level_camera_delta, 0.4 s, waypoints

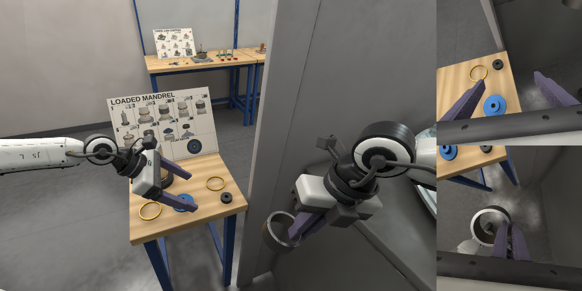R 173 415 243, -18 98 11, 98 19 -2, 7. L -84 451 397, 66 73 19, 24 4 -97, 108. Base. Camera 588, 0 59 81, 100 0 0

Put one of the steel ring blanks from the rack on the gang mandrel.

R419511557496507505493 L571465431500542502500 B500500500
